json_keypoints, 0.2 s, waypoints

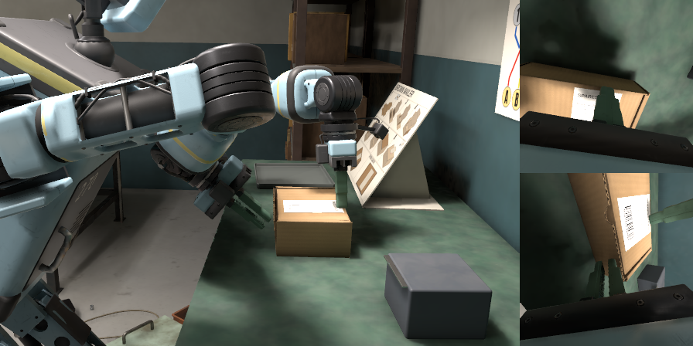R 434 -37 919, 77 -2 -64, 64 -2 77, 8. L 590 -1 944, 7 -14 -99, -3 -99 14, 0. Base. Camera 422 -941 1253, 1 97 -26, 100 0 1
{"right": {"points": [342.1, -34.0, 995.4, 425.2, -36.3, 907.7, 443.3, -36.7, 929.5]}, "left": {"points": [581.3, 15.6, 1062.8, 589.3, -11.2, 945.6, 589.9, 8.6, 942.9]}, "base": [0.0, 0.0, 0.000]}

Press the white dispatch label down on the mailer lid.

{"right": {"points": [347.2, -33.4, 991.5, 429.9, -35.8, 903.4, 448.6, -36.3, 925.8]}, "left": {"points": [573.2, 15.9, 1060.8, 580.9, -10.7, 943.6, 581.4, 9.1, 940.9]}, "base": [0.1, 0.0, 0.000]}
